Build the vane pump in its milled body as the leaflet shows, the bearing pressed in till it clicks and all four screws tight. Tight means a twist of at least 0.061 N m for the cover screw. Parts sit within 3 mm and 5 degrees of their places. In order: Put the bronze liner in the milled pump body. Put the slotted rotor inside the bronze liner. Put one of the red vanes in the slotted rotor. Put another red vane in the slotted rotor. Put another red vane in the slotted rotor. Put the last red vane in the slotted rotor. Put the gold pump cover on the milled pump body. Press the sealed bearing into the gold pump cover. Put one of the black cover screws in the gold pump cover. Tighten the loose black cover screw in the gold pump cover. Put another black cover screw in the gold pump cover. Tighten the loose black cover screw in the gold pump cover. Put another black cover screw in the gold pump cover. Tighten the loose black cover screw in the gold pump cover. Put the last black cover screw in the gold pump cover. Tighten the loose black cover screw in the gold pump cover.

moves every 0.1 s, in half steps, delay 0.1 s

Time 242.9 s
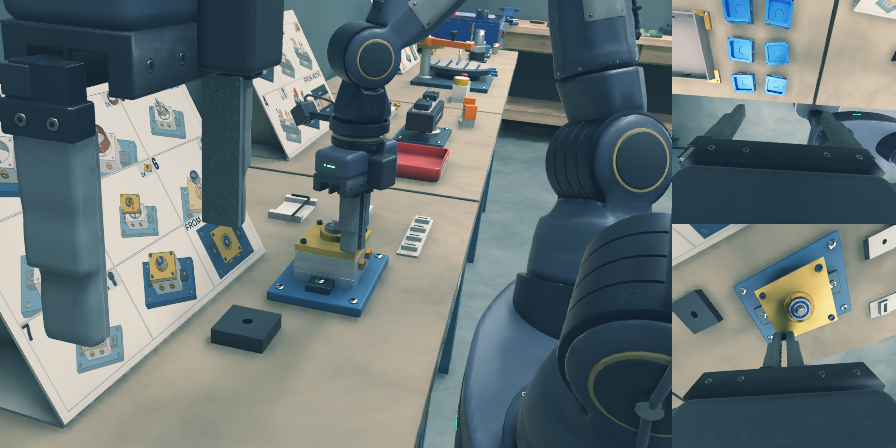C522 R510588447502600499566500575007e562475465 L483537319500600500527500596110e561477313

R498500503500612500500
R498500503502610501500
R500500504502606501500
R500500504501608503500
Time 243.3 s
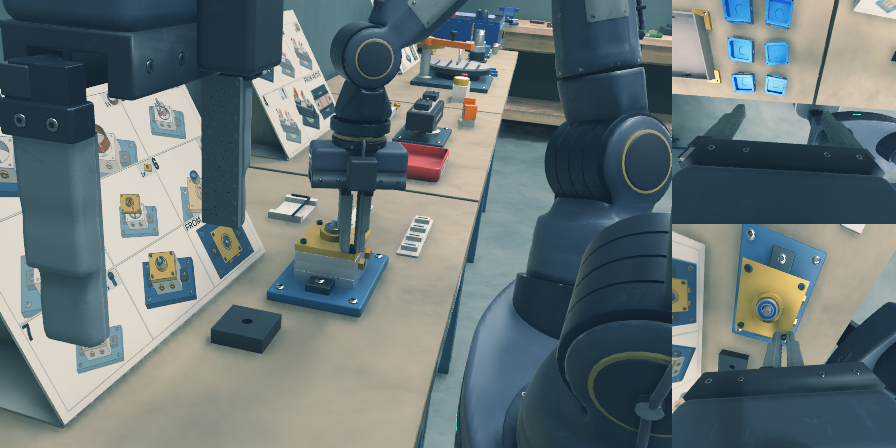C522 R510588447501600498600499492007e563474461 L483537319500600500527500596110e561477313

R500500504502608501500
R501500503502610501500
R501500503502602501514
R501500503500562500508
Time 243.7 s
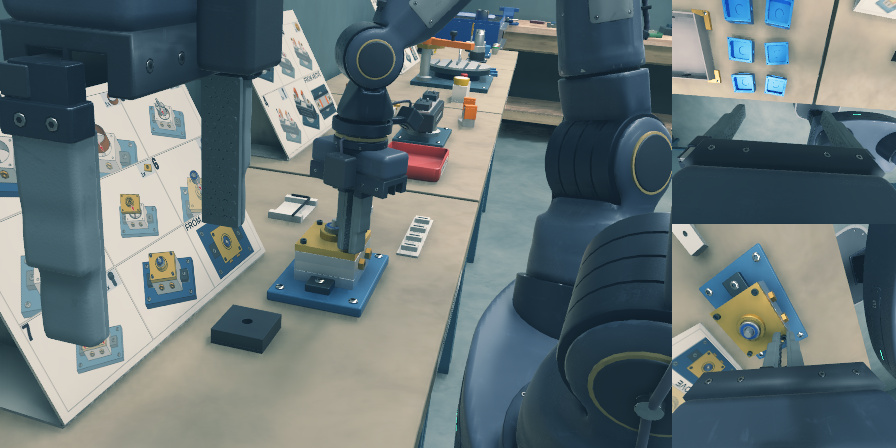C522 R509588447499600498569500428007e563473457 L483537319500600500527500596110e561477313

hold
hold
R501500503502500501500
hold
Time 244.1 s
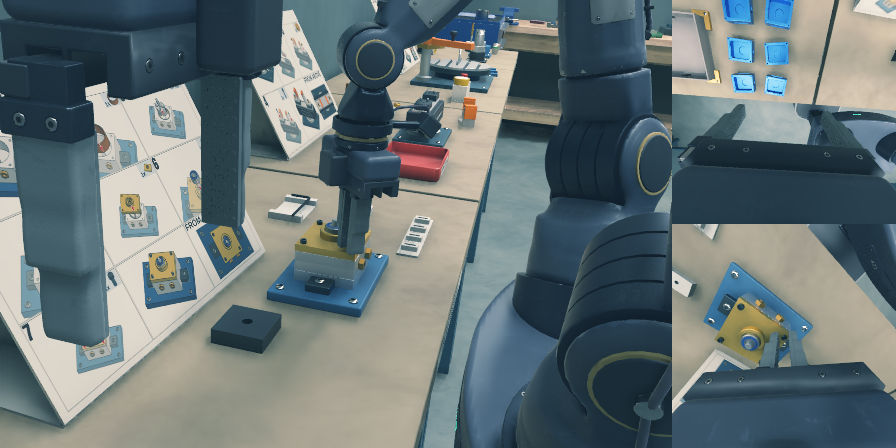C522 R509588447498600499547499412019e563473455 L483537320500600500527500596110e561477313

hold
hold
R503498499500454500500
R503500499500408500500
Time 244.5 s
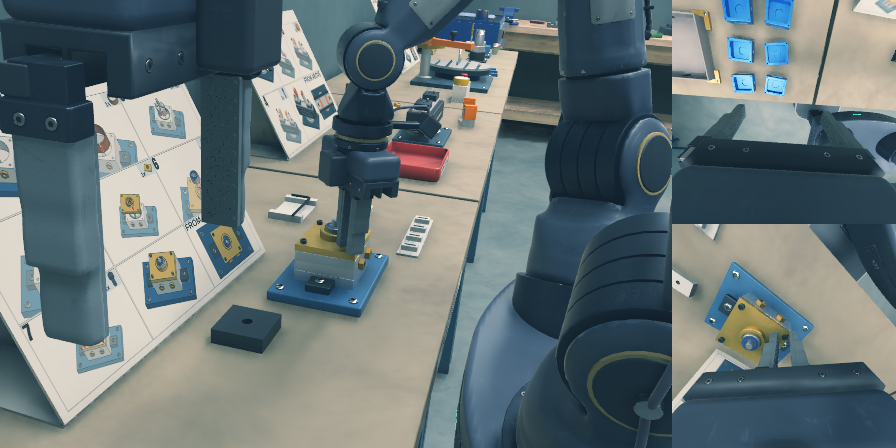C522 R509588447498600499550500414015e563472455 L483537320500600500527500596110e561477313

R503500499500392500500
R503500499500392500500
R503498502500392500500
R503498502500392500500
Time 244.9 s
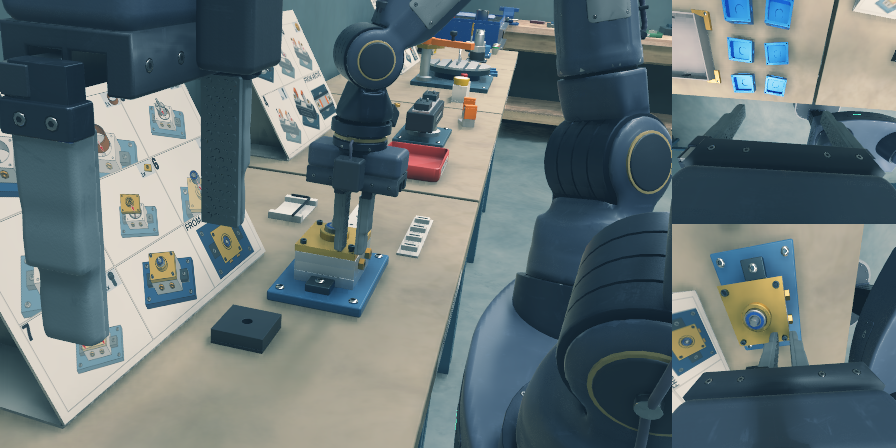C522 R509588447500600498599500487015e563474461 L483537320500600500527500596110e561477313

R503498499498392499500
R503498499500392500500
R502500501500390500500
R502500501500392500500
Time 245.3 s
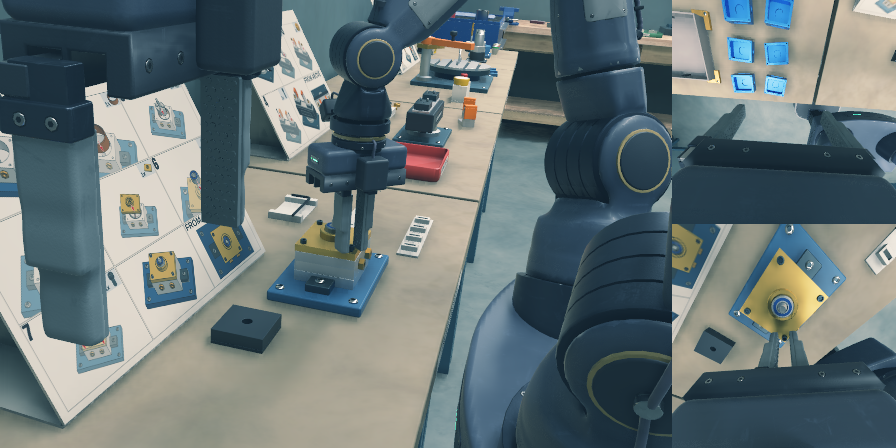C522 R509588447501600498583500556015e562474464 L483537320500600500527500596110e561477313

R502500501500392500500
R502498501500390500500
R503498499500392500500
R503500499500390500500
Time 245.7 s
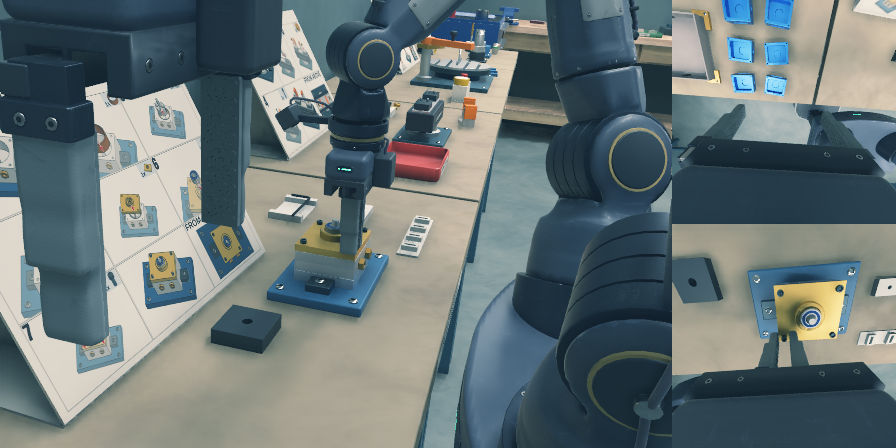C522 R509588447502600500515500599015e561476467 L483537320500600500527500596110e561477313

R503500499500390500500
R503500499500390500500
R502500501500390500500
R501500503500392500500
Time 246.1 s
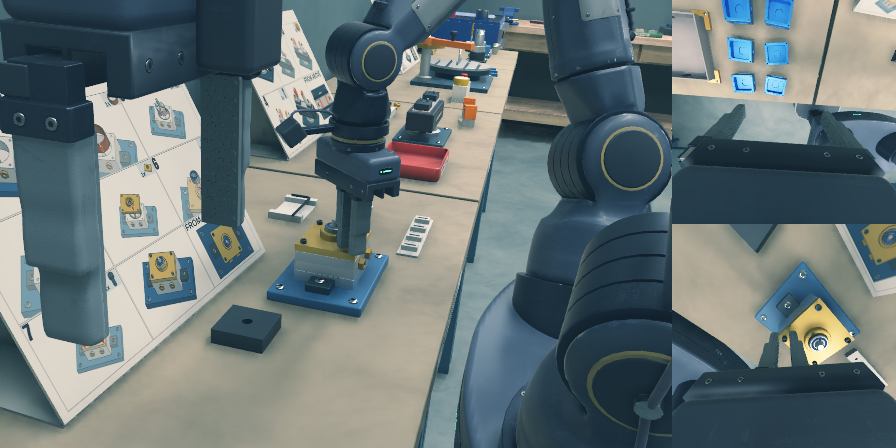C522 R510588446502600501437500578015e561477470 L483537320500600500527500596110e561477313

R501498503500392500500
R501498503500392500500
R502498501500394500500
R502498501500392500500
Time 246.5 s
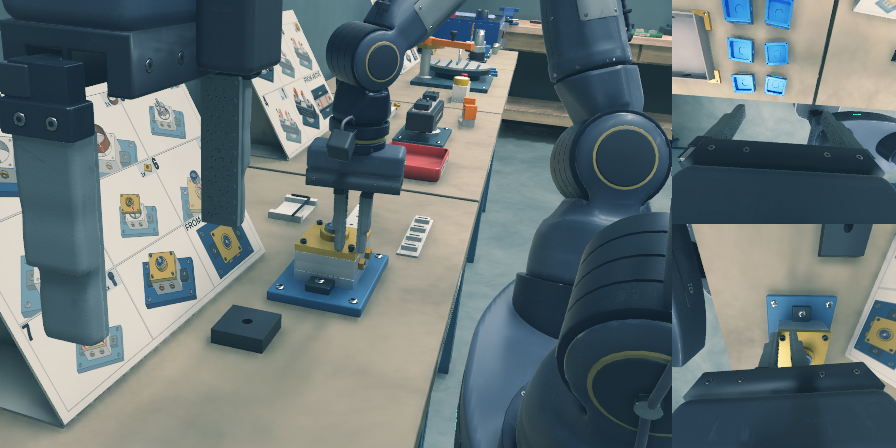C522 R509588447500600502400500507015e561478474 L483537320500600500527500596110e561477313

R502498501499390502500
R502500501499392502500
R503498499500390500500
R503498499500392500500
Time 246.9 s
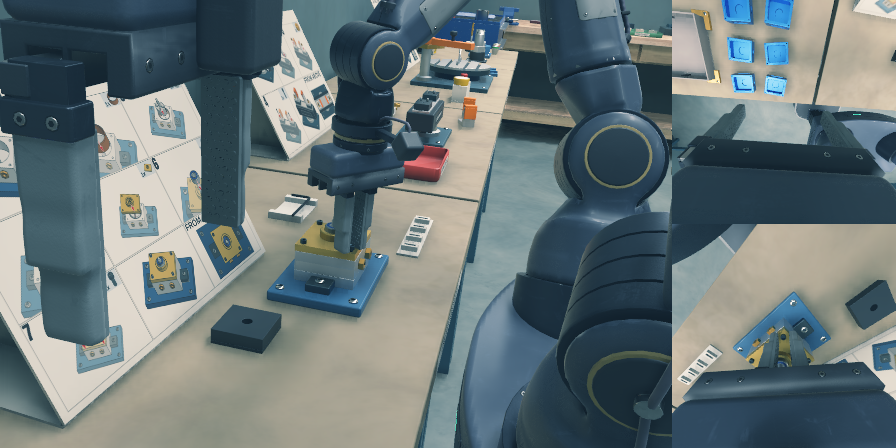C522 R509588447498600501428500431015e562479477 L483537320500600500527500596110e561477313

R502498501500392500500
R502500501500392500485
R500500500500392500500
R503500499500406500500
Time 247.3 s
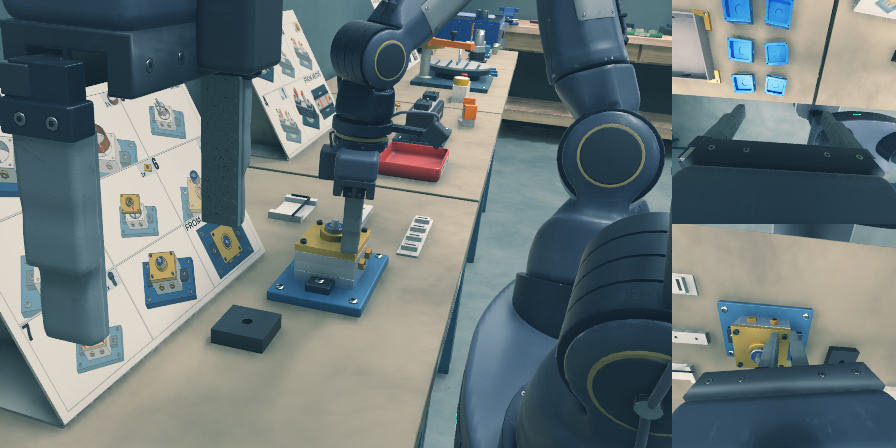C522 R509588447498600500511500401012e561481482 L483537320500600500527500596110e561477313

R503500499499482502500
R503500502500564500500
R503500502500602500500
R503500502500612500500
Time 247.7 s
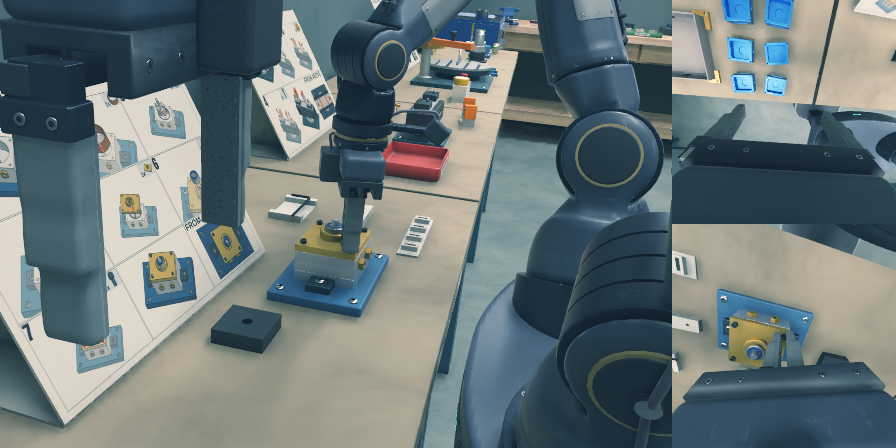C522 R509588447498600500496500400007e562481481 L483537320500600500527500596110e561477313

R504500500500608500500
R504500500500610500500
R504500500500608500500
R504500498500610500500
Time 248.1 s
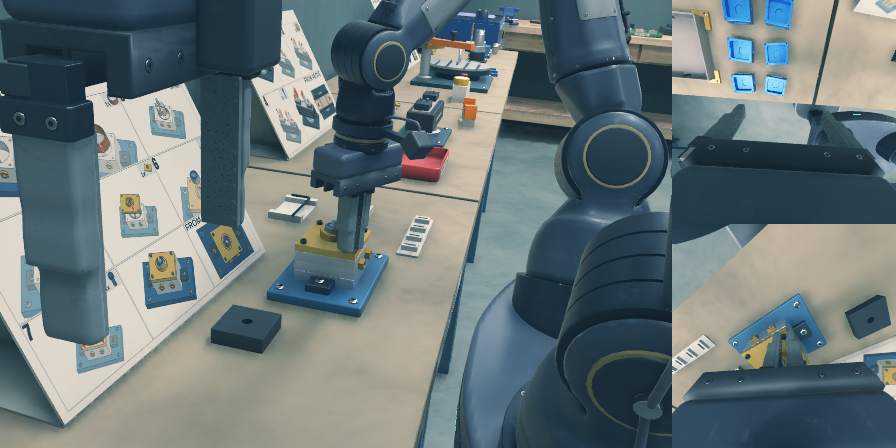C522 R510588447498600502417500444007e562479477 L483537320500600500527500596110e561477313

R504500498500608500500
R503500499498610499500
R501500498498610499500
R501500498500608500500
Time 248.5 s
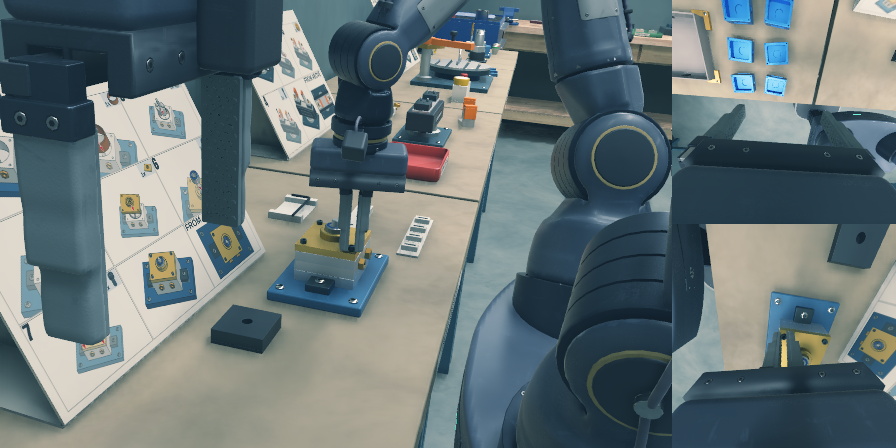C522 R510588447501600502401500513007e561478474 L483537320500600500527500596110e561477313

R501500498500606500500
R501500498499606502500
R501500498501608503500
R500500500500610500500
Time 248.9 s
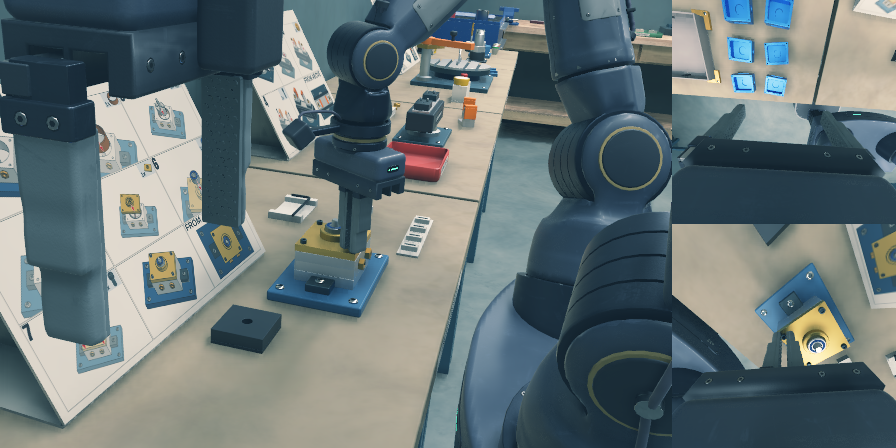C522 R510588447502600501442500581007e561477471 L483537320500600500527500596110e561477313

R500500500500610500500
R500500500500610500500
R499500502502610501500
R499500502502608501500
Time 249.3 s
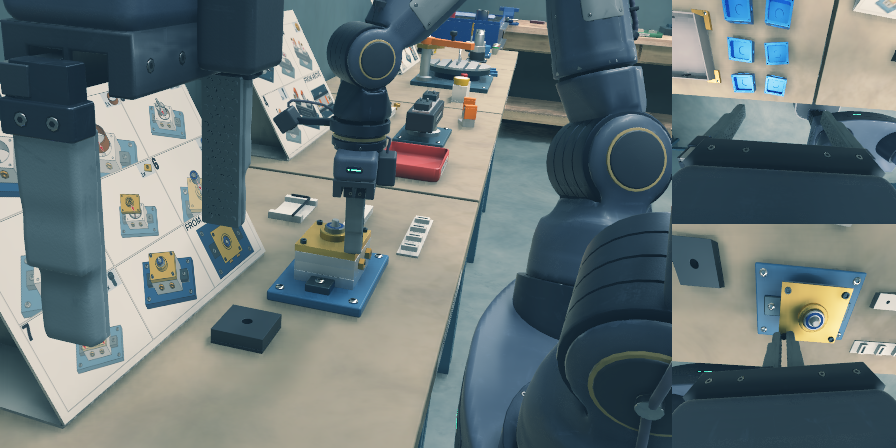C522 R510588447503600499521500598007e562476468 L483537320500600500527500596110e561477313

R498500503501608503500
R498500503501608503500
R498500503500608500500
R498500503500610500500
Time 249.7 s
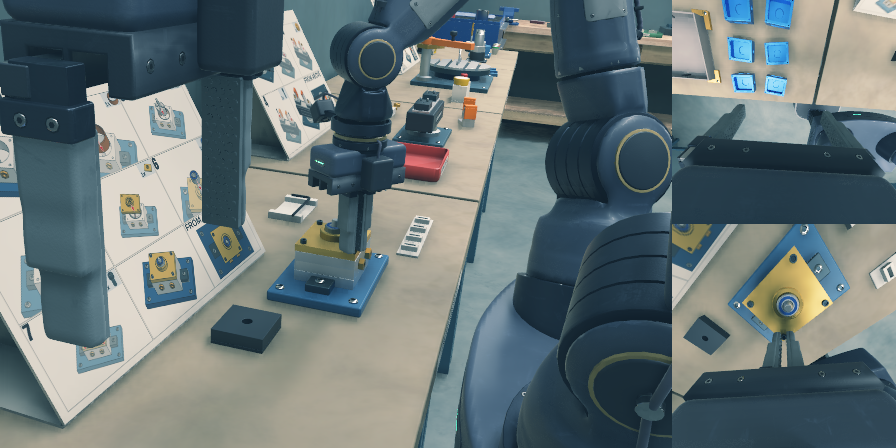C522 R510588446501600498586500552007e562475465 L483537319500600500527500596110e561477313

R498500503502610501500
R500500504502608501500
R500500504502608501500
R500500504502608501500
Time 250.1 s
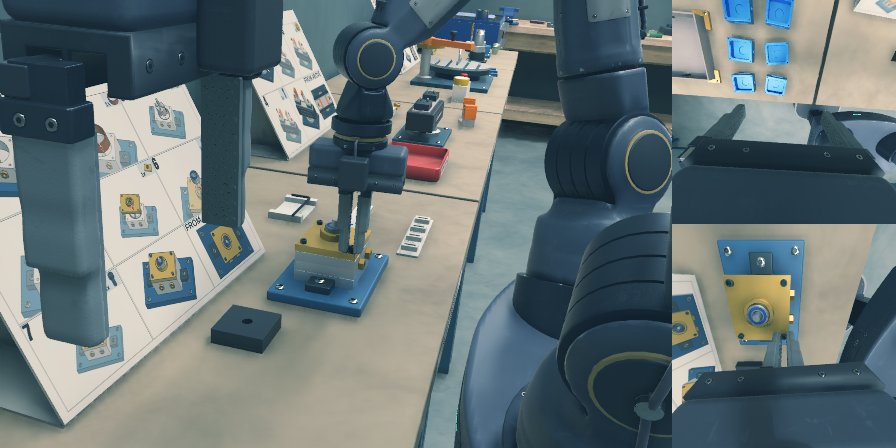C522 R509588446499600498592500461007e563473460 L483537319500600500527500596110e561477313

R502500504500608500500
R502500504500600500514
R502500504501564498508
hold
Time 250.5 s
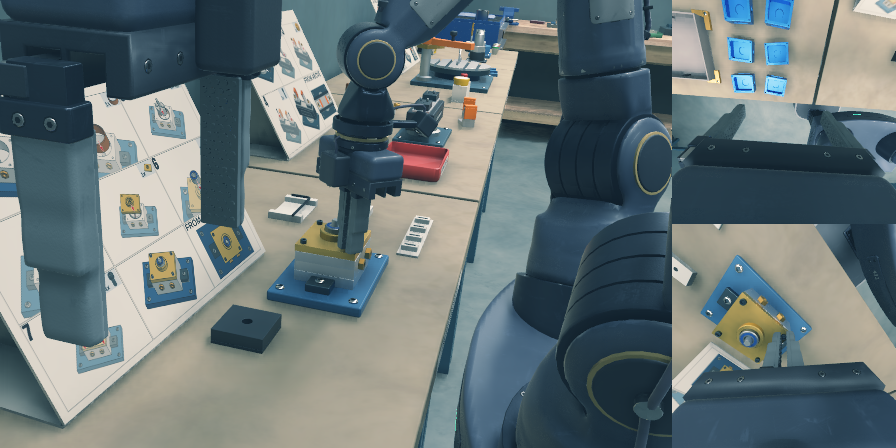C522 R509588447498600498550500413007e564473456 L483537320500600500527500596110e561477313

hold
hold
hold
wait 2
R503498499500454500500
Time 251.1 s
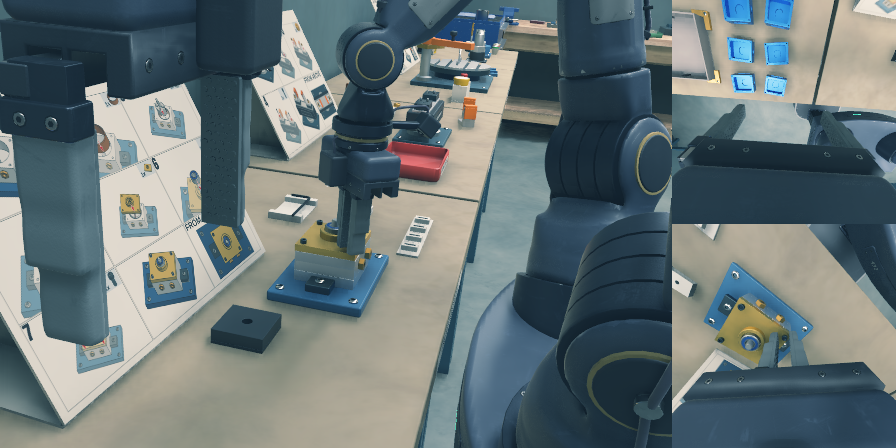C522 R509588447499600499547500412015e563473455 L483537320500600500527500596110e561477313

R503498499499410502500
R503498502499394502500
R504498500500392500500
R503498499500392500500
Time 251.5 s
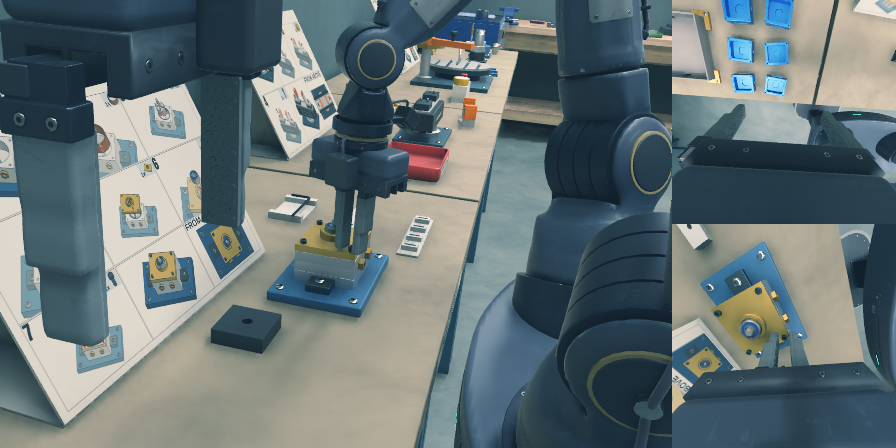C522 R509588447499600498586500449015e563473459 L483537320500600500527500596110e561477313

R500498500500394500500
R502500501500392500500
R503500502500392500500
R503498502500392500500
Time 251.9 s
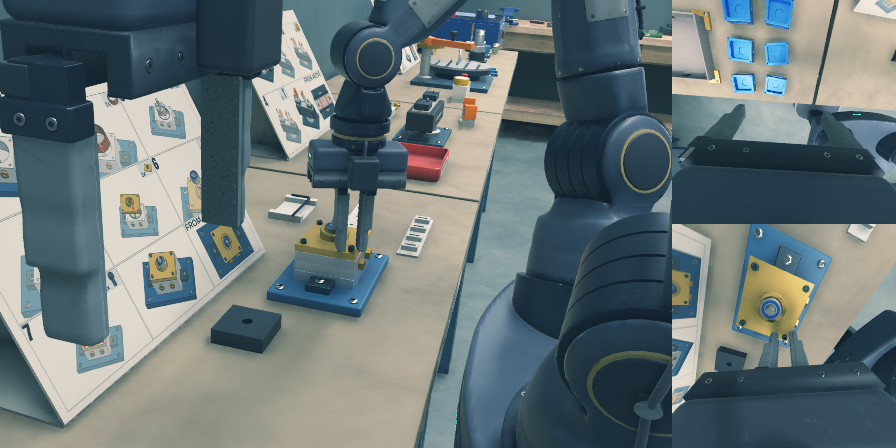C522 R509588447501600498596500529015e562474463 L483537320500600500527500596110e561477313

R502498501500390500500
R503500499500390500500
R503500499500392500500
R502500501500392500500
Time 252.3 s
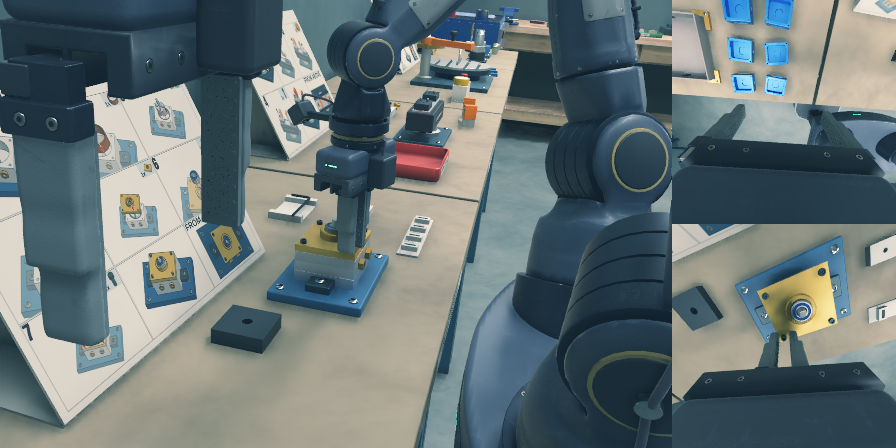C522 R510588447502600499544500590015e562475467 L483537320500600500527500596110e561477313

R502498501500390500500
R502498501500392500500
R503498502500394500500
R503498502500392500500
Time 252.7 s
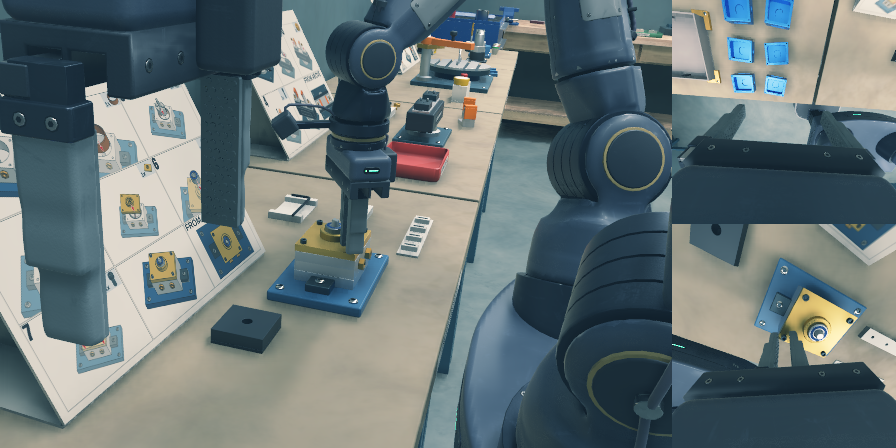C522 R510588447502600501464500593015e561476470 L483537320500600500527500596110e561477313

R501498503500390500500
R502500501500392500500
R502502501500392500500
R500502500500394500500
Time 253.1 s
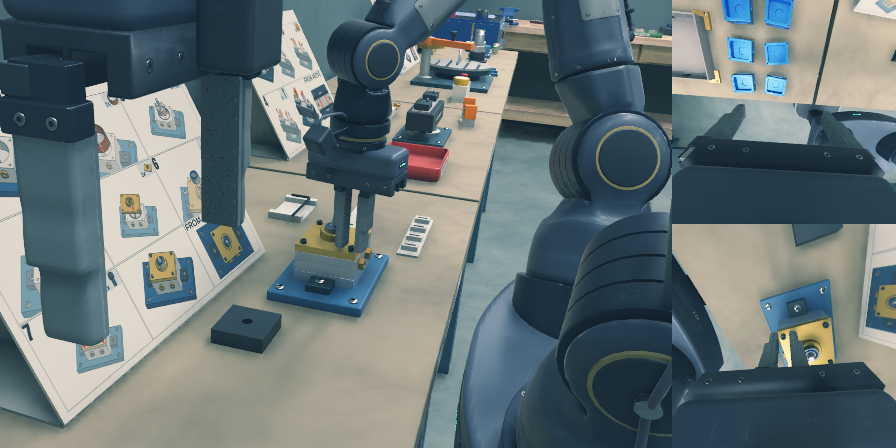C522 R510588447501600502407500536015e561477473 L483537320500600500527500596110e561477313

R500500500500392500500
R502498501500392500500
R503498499500390500500
R503500499500392500500
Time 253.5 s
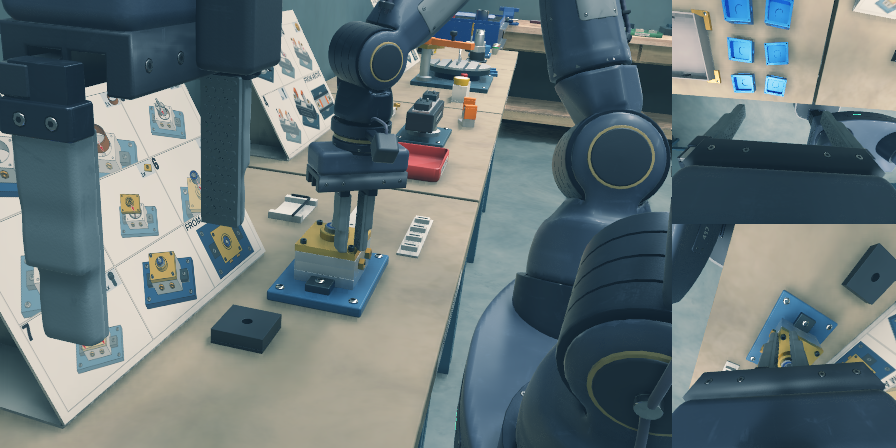C522 R510588447499600502410500456015e561479476 L483537320500600500527500596110e561477313

R503500499500392500500
R501500498500392500500
R501500498500390500485
R502498501500394500500
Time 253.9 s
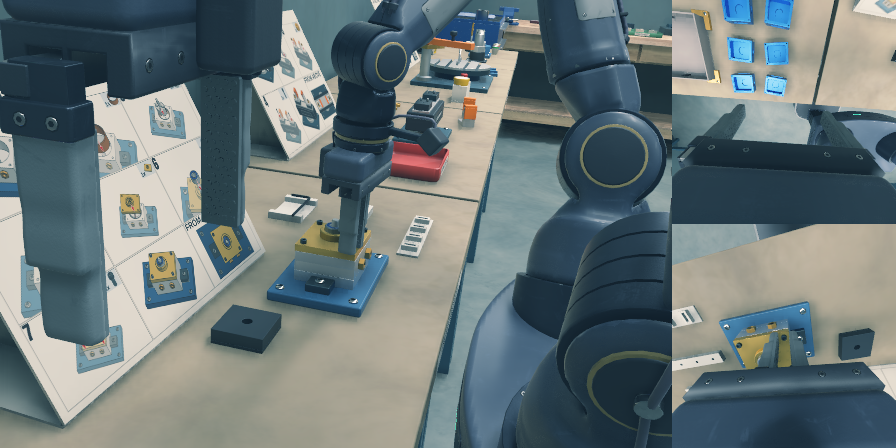C522 R510588447498600501471501404015e561480480 L483537320500600500527500596110e561477313

R502498501498406499500
R502500501497484501500
R501500503500566500500
R501500503502602501500
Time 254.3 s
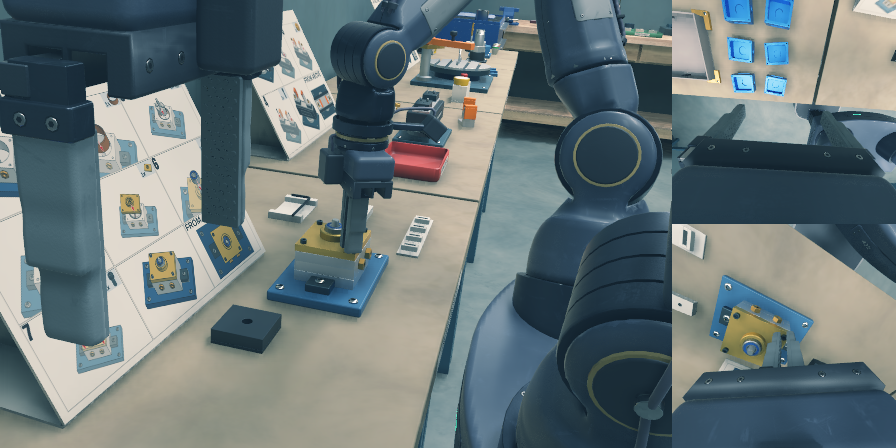C522 R509588447498600499523499403008e562482482 L483537320500600500527500596110e561477313

R501500503502608501500
R502500501500610500500
R502500501500610500500
R502500501500610500500
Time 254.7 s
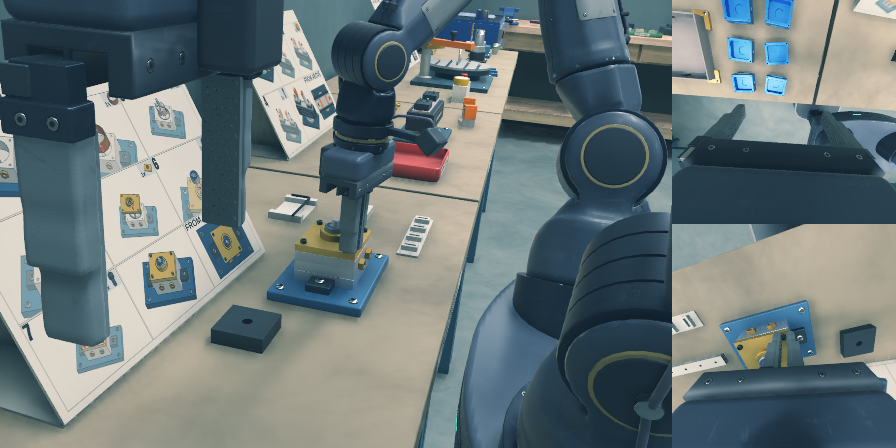C522 R510588447498600501447500415007e562480478 L483537320500600500527500596110e561477313

R502500501500610500500
R502500501500608500500
R503500499500608500500
R501500498500610500500
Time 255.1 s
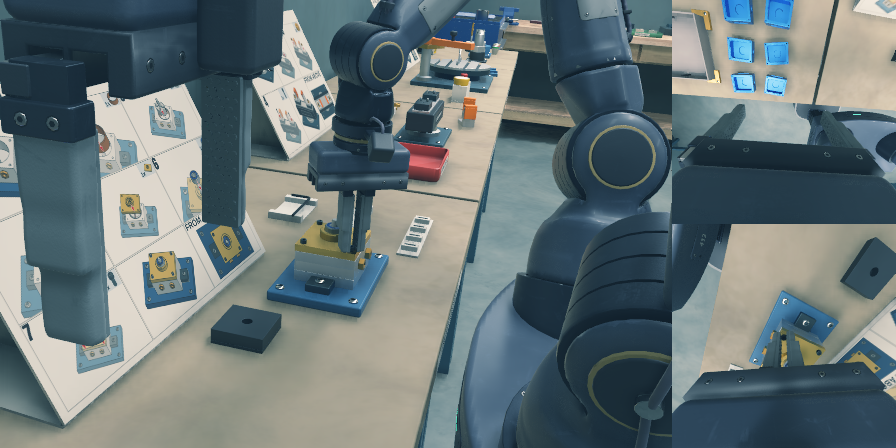C522 R510588447500600502400500492007e561478474 L483537320500600500527500596110e561477313

R501500498500608500500
R501500498500610500500
R501500498500610500500
R500500500500608500500
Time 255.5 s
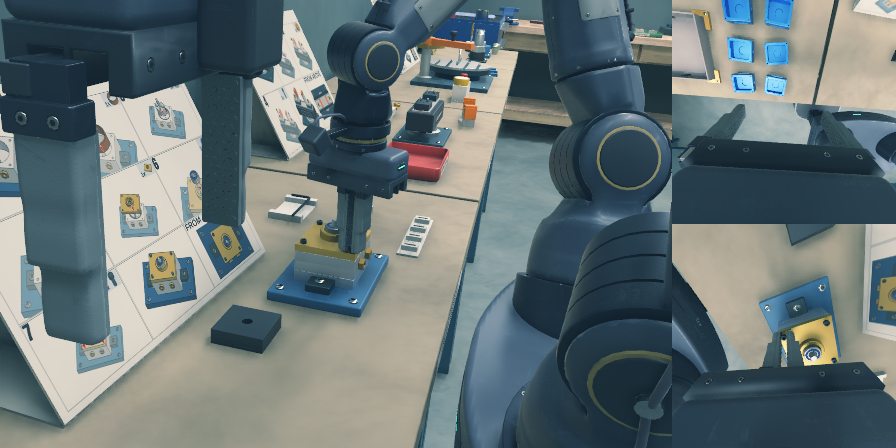C522 R510588447501600502420500560007e561477472 L483537320500600500527500596110e561477313

R500498500500606500500
R500498500500608500500
R500498500502610501500
R500498500502610501500
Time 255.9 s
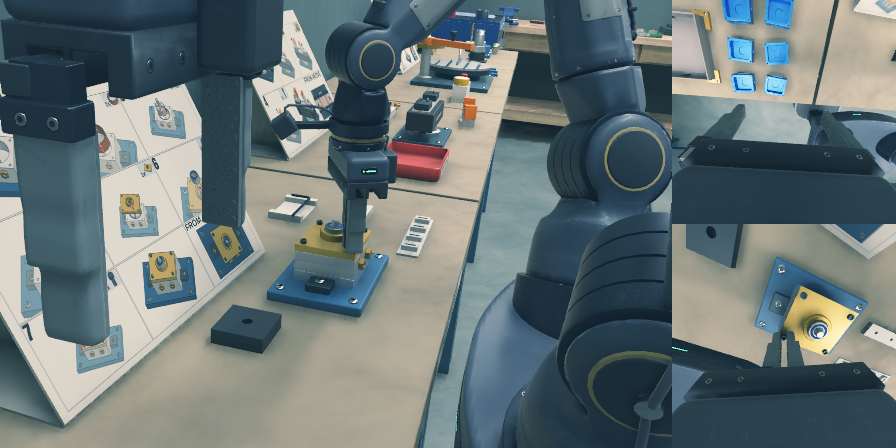C522 R510588447503600500489500599007e561476469 L483537320500600500527500596110e561477313

R500500500499608502500
R500500500499608502500
R500500500500608500500
R500500500502608501500
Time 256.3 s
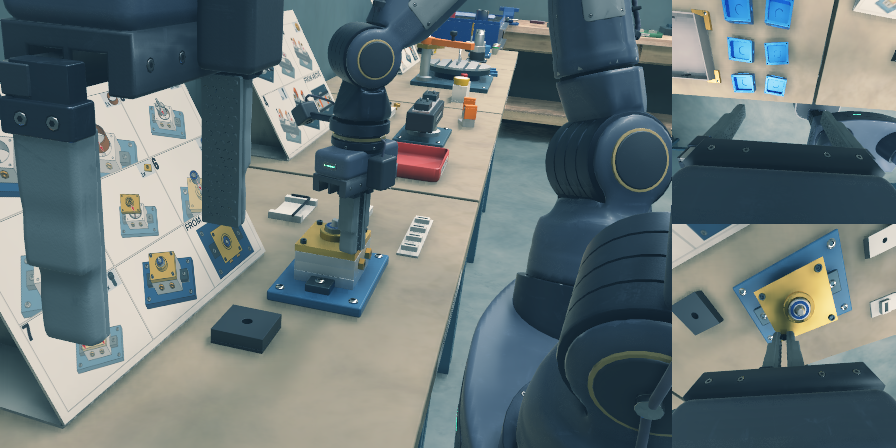C522 R510588447502600498566500575007e562475466 L483537320500600500527500596110e561477313

R500498500502610501500
R500498500500610500500
R499498502500610500500
R500498500500608500500
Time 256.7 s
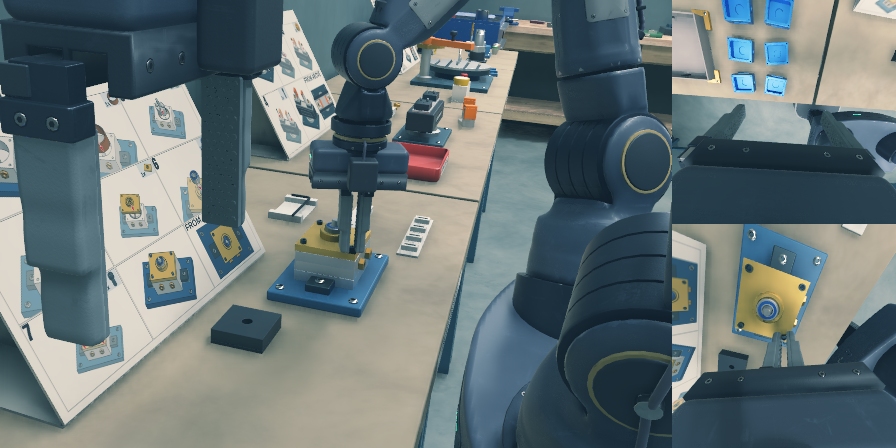C522 R510588447500600498600500502007e563474462 L483537320500600500527500596110e561477313

R502498501501608503500
R502498501502608501500
R502498501500598500515
R502498501500562500507
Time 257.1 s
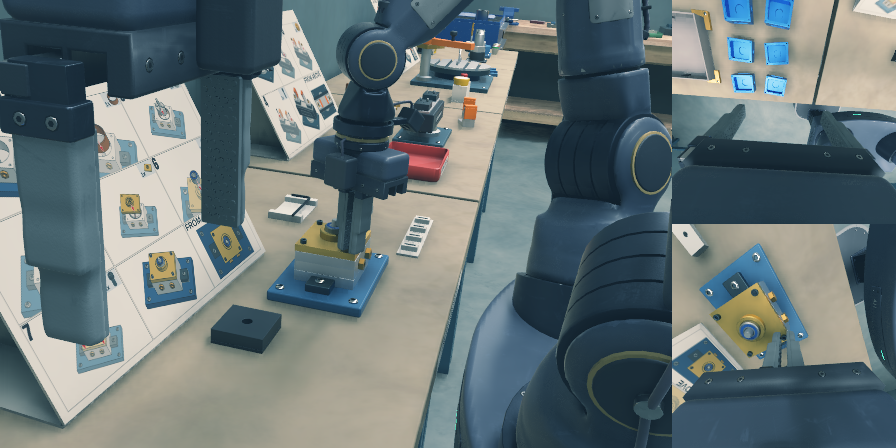C522 R509588447499600499562500422007e563473456 L483537320500600500527500596110e561477313

R502498501500522500500
hold
hold
hold
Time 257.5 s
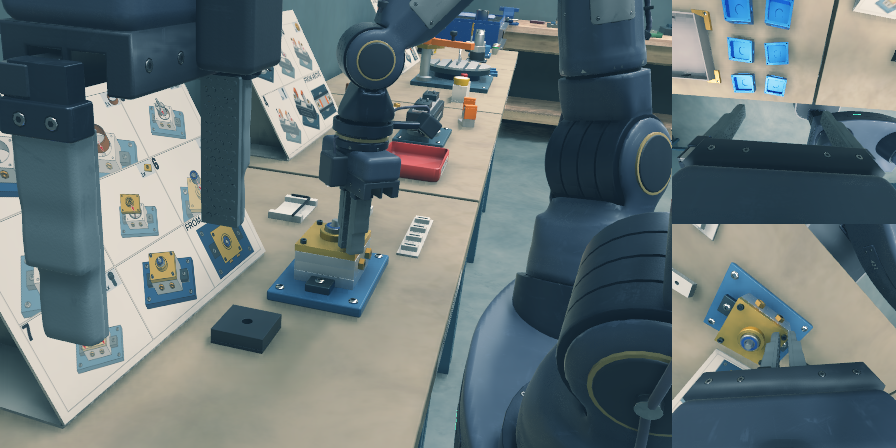C522 R509588447498600499546500411015e563473455 L483537320500600500527500596110e561477313

hold
hold
R502498501500454500500
R503498499500408500500
R502498501500390500500
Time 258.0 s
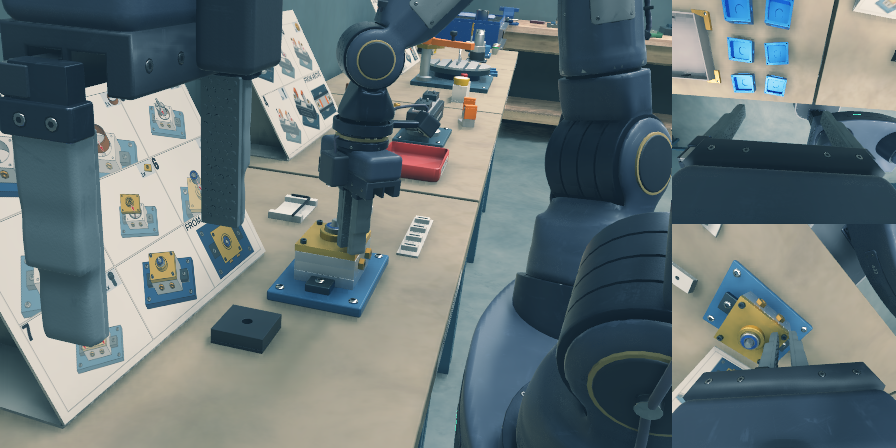C522 R509588447499600499558500418014e563473456 L483537320500600500527500596110e561477313

R504500500500392500500
R504500500500394500500
R502500501500390500500
R502498501500392500500
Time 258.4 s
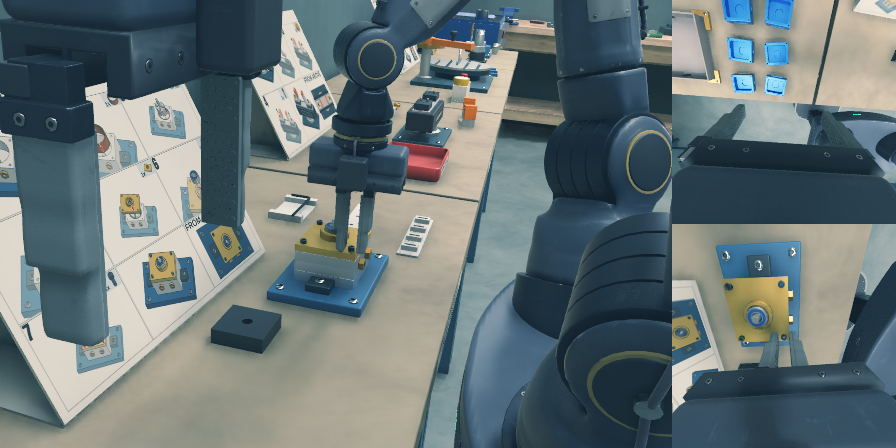C522 R509588447500600498600500498014e563474462 L483537320500600500527500596110e561477313

R503498499498392499500
R503500499498392499500
R502502501500392500500
R502500501500392500500
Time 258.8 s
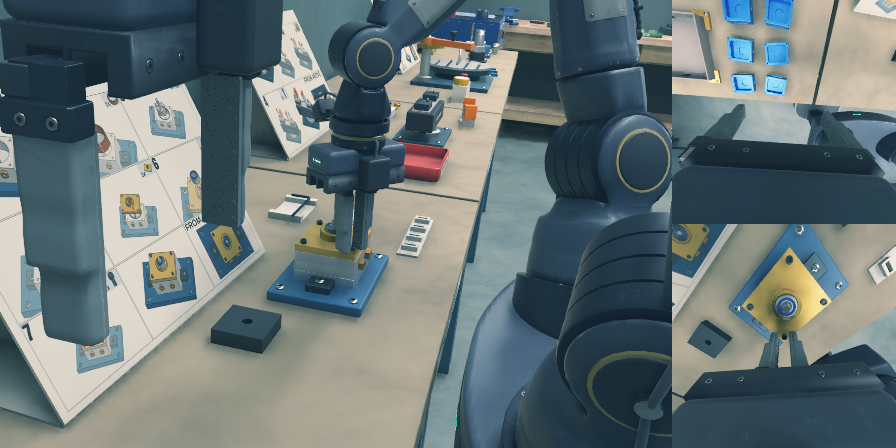C522 R509588447502600498577500564014e562475465 L483537320500600500527500596110e561477313

R502498501500392500500
R502498501500390500500
R502500501500392500500
R502500501500392500500
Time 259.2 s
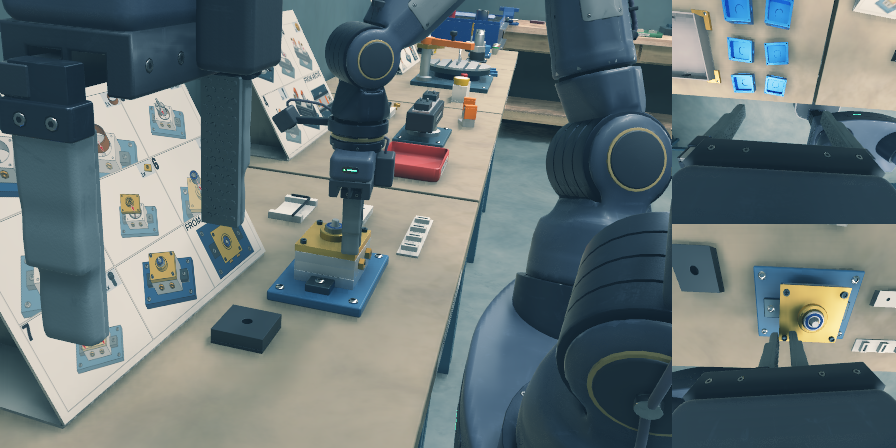C522 R510588447502600500504500600014e561476468 L483537320500600500527500596110e561477313

R503500502500392500500
R503500502500392500500
R503500499500392500500
R503498499500390500500
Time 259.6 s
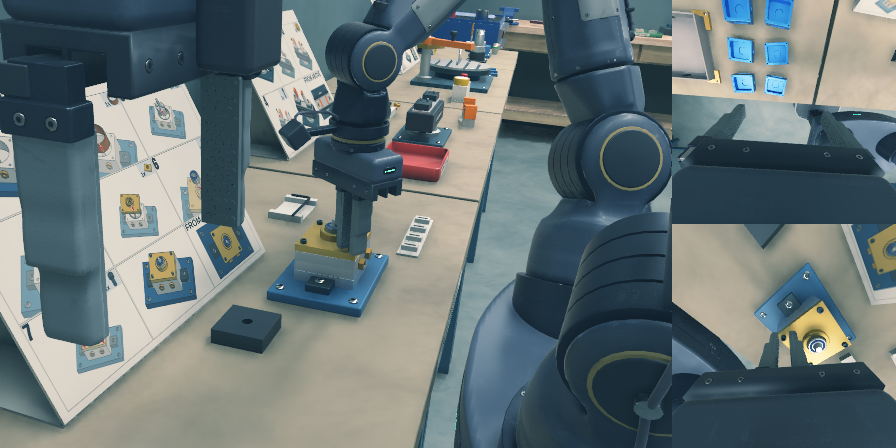C522 R510588447502600502430500571014e561477471 L483537320500600500527500596110e561477313

R502498501500392500500
R502498501500392500500
R503500499500394500500
R502500501500390500500
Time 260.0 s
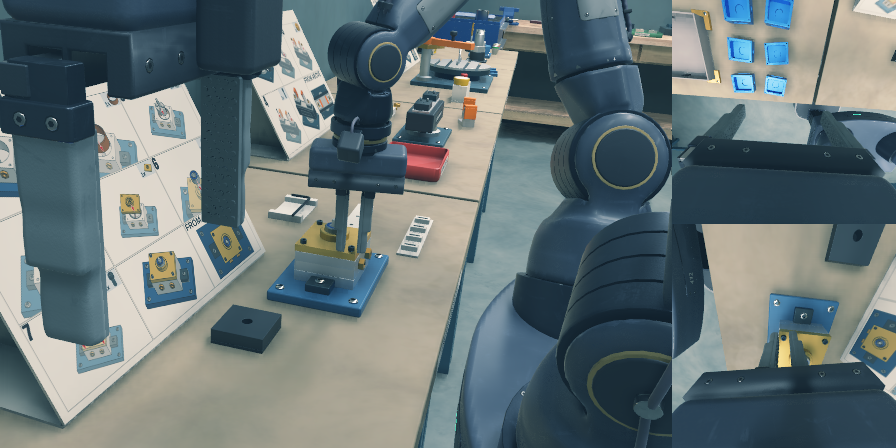C522 R510588447500600503400500497014e561478474 L483537320500600500527500596110e561477313

R502498501500392500500
R502498501500392500500
R503500499500392500500
R503500499498392499500
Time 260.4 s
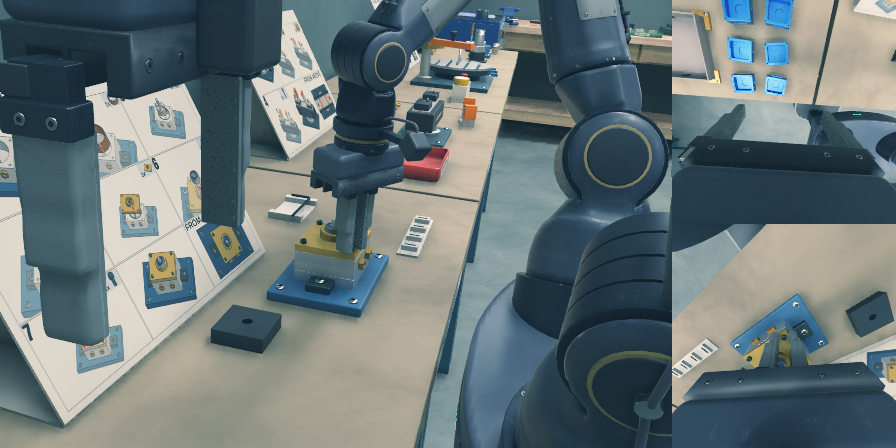C522 R510588447498600502435500424014e562479478 L483537320500600500527500596110e561477313

R500500500498392499486
R500500500499394502500
R501498498499408502500
R503498499500484500500
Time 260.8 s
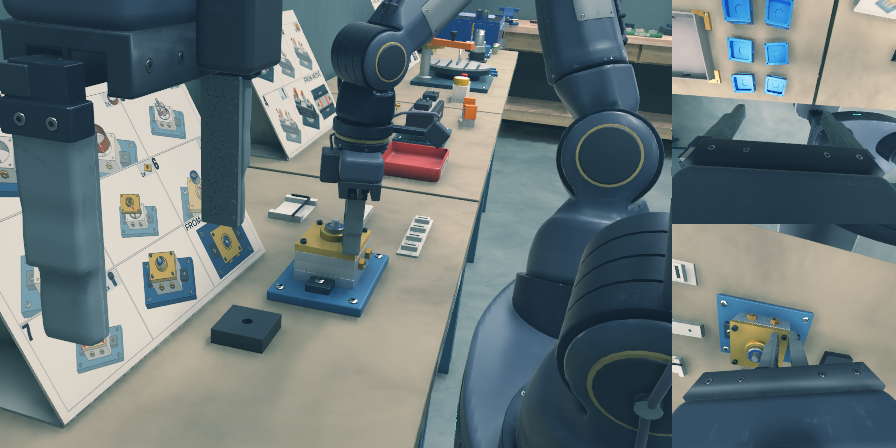C522 R509589447498600500512500401014e562481482 L483537320500600500527500596110e561477313

R502500501500564500500
R502500501500602500500
R502500501500608500500
R502498501500608500500
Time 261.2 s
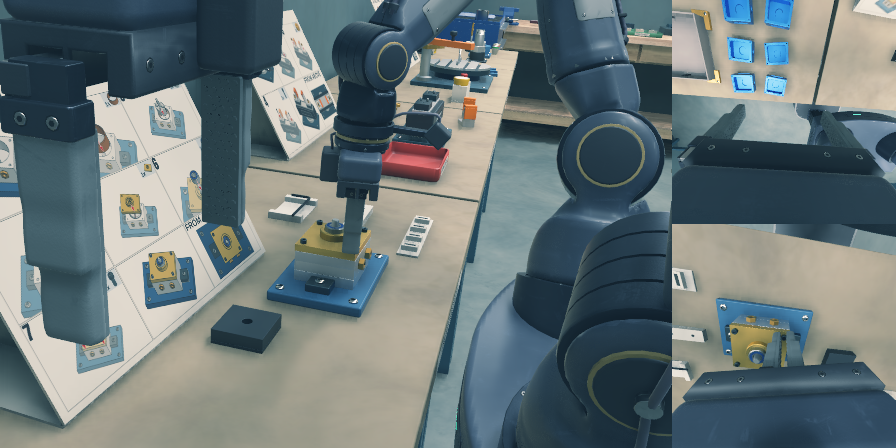C522 R510588447498600500475500403007e562480479 L483537320500600500527500596110e561477313

R502498501500608500500
R502498501500610500500
R500498500500608500500
R500498500500606500500
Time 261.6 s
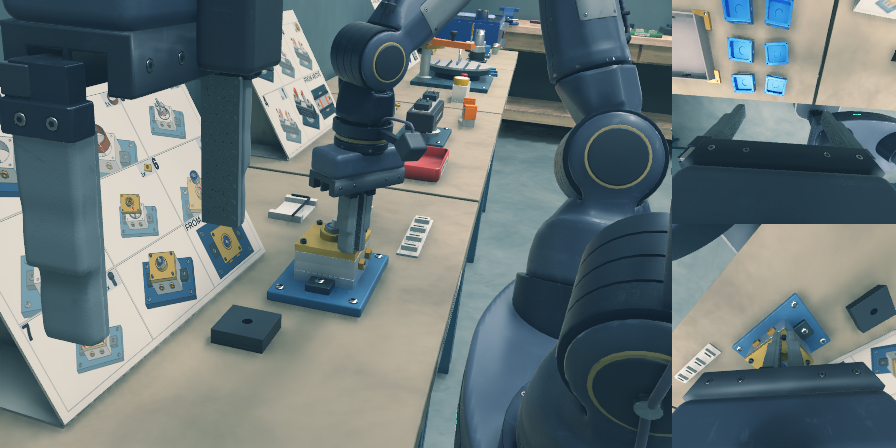C522 R510588447499600502412500453007e561479476 L483537320500600500527500596110e561477313

R500498500500608500500
R500498500502608501500
R501498498502610501500
R501498498500608500500
